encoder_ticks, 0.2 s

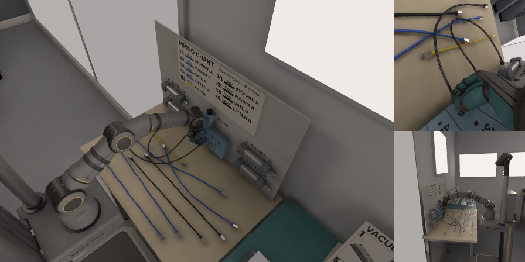R joints -1 55 -12 54 24 62 -122, 633 -37 74, 35 -43 -83, -13 86 -49, 4, tips 16 32 103, 19 49 106, 3 47 104. Torso joints 568. Base. Camera 106 -616 1058, 43 49 -75, 76 -65 1
2035,2673,1910,2667,2320,2758,656,4,16,32,103,19,49,106,3,47,104,568,0,0,2048

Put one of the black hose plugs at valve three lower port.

2037,2692,1910,2633,2320,2768,662,0,18,62,86,16,25,93,4,35,98,568,0,0,2048
